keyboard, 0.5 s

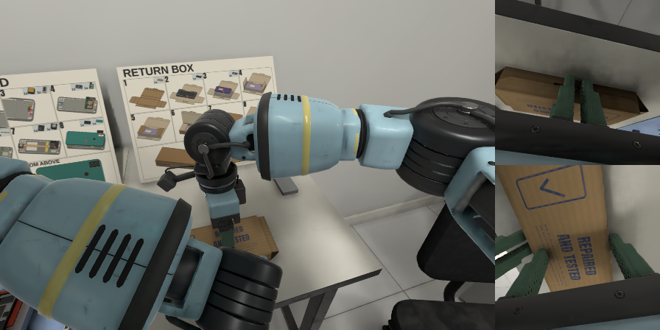R -47 395 293, 3 99 -13, -28 14 95, 78. L -40 415 217, -16 84 51, -96 -1 -28, 9. Base. Camera 436, 0 61 80, 100 0 0

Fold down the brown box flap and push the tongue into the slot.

R> f1 i2 x1 L> a1 f1 w3
